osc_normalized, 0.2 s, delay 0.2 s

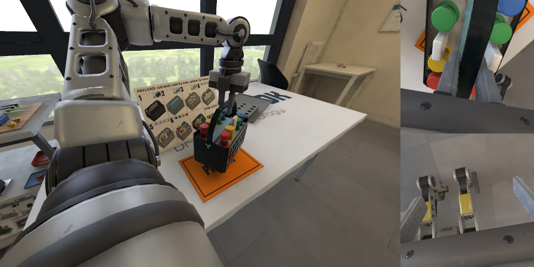R 351 -198 1047, 0 0 -100, 0 -100 0, 110. L 379 382 990, 0 0 -100, 42 -91 0, 19. Base. Head 58 36. Camera 87 75 1192, 43 69 -59, 85 -53 0

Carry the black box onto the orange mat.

[0.000, 0.000, 0.000, 0.000, 0.000, 0.000, -1.00, 0.000, 0.000, 0.000, 0.000, 0.000, 0.000, 1.00, -0.022, 0.000, -0.001, 0.000, 0.000]
